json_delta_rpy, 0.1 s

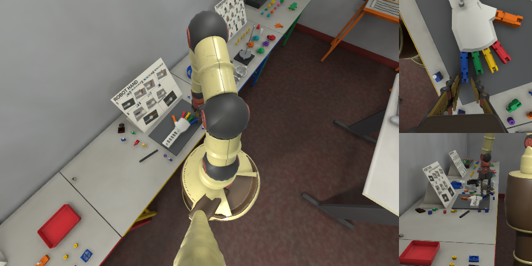R 361 -269 36, 0 0 -100, 97 -24 0, 31. Camera 14 142 973, 26 -31 -91, -77 -64 0

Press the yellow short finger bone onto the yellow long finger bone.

{"arm": {"grip": 0.24}}
